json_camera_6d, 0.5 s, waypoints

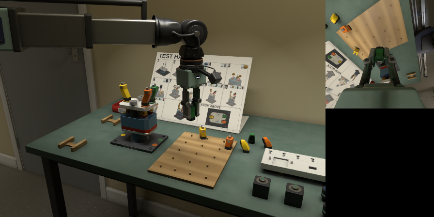R 84 11 813, 3 94 34, -79 23 -57, 21. Base. Camera 456, -2 -94 -35
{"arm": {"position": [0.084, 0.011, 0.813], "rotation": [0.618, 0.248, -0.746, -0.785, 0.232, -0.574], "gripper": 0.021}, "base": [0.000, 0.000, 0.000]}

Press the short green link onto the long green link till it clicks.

{"arm": {"position": [0.005, -0.093, 0.876], "rotation": [0.825, 0.168, -0.540, -0.565, 0.296, -0.771], "gripper": 0.000}, "base": [0.000, 0.000, 0.000]}
